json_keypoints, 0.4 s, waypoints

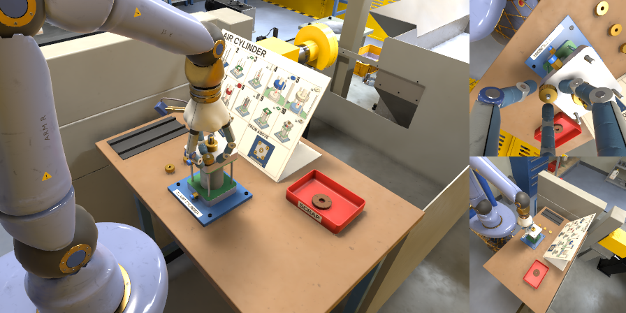R 394 30 163, 0 0 -100, 99 15 0, 35, tips 0 -26 147, 22 13 147, -22 13 147. Base. Camera 1 -407 646, 57 52 -64, 69 -72 3
{"arm": {"points": [393.4, 30.3, 283.3, 366.5, 25.6, 163.2, 421.1, 34.0, 163.3], "thumb": [0.0, -25.5, 146.6], "index": [22.2, 12.9, 146.7], "middle": [-22.0, 13.0, 146.7]}, "base": [0.0, 0.0, 0.000]}

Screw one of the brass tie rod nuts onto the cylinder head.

{"arm": {"points": [393.3, 30.2, 283.5, 371.8, 26.4, 163.4, 415.7, 33.3, 163.6], "thumb": [0.0, -20.2, 146.6], "index": [18.7, 10.4, 146.7], "middle": [-17.3, 9.9, 146.7]}}
